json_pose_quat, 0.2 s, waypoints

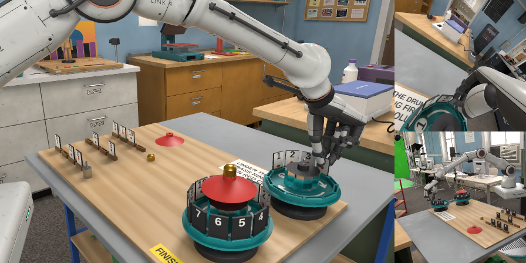R 885 100 126, 6 1 -100, 96 27 6, 0, tips 21 56 176, 34 77 178, 9 76 178, -15 61 80, -31 59 72. Base. Camera 335 -515 465, 29 89 -34, 95 -31 2
{"arm": {"position": [0.885, 0.100, 0.126], "rotation": [0.020, 0.605, 0.796, 0.023], "gripper": 0.000, "thumb": [0.021, 0.056, 0.176], "index": [0.034, 0.077, 0.178], "middle": [0.009, 0.076, 0.178], "ring": [-0.015, 0.061, 0.080], "little": [-0.031, 0.059, 0.072]}, "base": [0.000, 0.000, 0.000]}

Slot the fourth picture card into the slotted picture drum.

{"arm": {"position": [0.881, 0.112, 0.124], "rotation": [0.019, 0.544, 0.838, 0.028], "thumb": [0.022, 0.065, 0.174], "index": [0.032, 0.072, 0.177], "middle": [0.008, 0.072, 0.176], "ring": [-0.014, 0.061, 0.079], "little": [-0.030, 0.059, 0.072]}}
